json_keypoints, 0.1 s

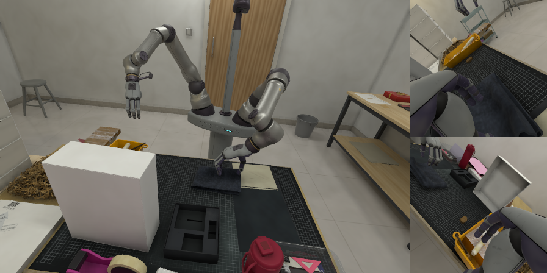R 519 -302 204, 0 1 -100, 83 55 0, 60, tips 16 13 137, 26 89 138, 6 90 138, -15 90 133. L 586 224 89, 1 -2 -100, -25 97 -3, 62, tips 17 -12 137, 26 -90 138, 6 -91 138, -15 -92 134. Camera 1281 368 654, -81 -31 -50, -40 91 7
{"right": {"points": [519.0, -302.9, 323.5, 485.5, -324.0, 203.3, 552.4, -279.7, 203.7], "thumb": [16.5, 13.1, 137.1], "index": [26.0, 89.5, 138.1], "middle": [5.5, 90.3, 137.8], "ring": [-15.3, 90.3, 133.3]}, "left": {"points": [584.6, 226.8, 209.3, 575.9, 263.7, 88.3, 596.2, 184.4, 90.4], "thumb": [16.6, -12.1, 136.7], "index": [26.0, -90.2, 138.0], "middle": [5.5, -90.8, 137.6], "ring": [-15.4, -91.5, 133.8]}}

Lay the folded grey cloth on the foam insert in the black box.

{"right": {"points": [519.1, -302.8, 323.5, 485.7, -323.9, 203.4, 552.5, -279.7, 203.7], "thumb": [16.6, 12.4, 137.1], "index": [26.0, 90.2, 137.7], "middle": [5.5, 90.7, 137.9], "ring": [-15.5, 90.3, 133.3]}, "left": {"points": [585.1, 222.7, 187.0, 575.1, 259.8, 66.2, 597.8, 181.3, 67.9], "thumb": [16.7, -12.2, 136.7], "index": [26.1, -90.0, 138.0], "middle": [5.5, -91.5, 138.1], "ring": [-15.5, -91.6, 133.7]}}
